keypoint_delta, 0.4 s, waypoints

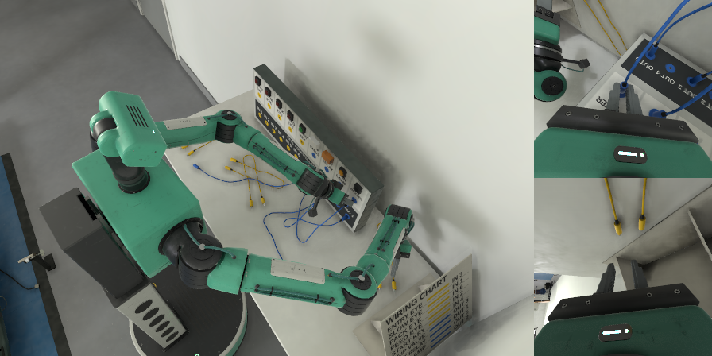R 420 1220 448, -9 77 -63, 99 0 -13, 30. L 298 1134 680, 73 68 4, -48 47 74, 12. Base. Camera 2127, 0 82 57, 100 0 0

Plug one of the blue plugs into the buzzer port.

R500500500 L504500502506493492494504510 B500500500
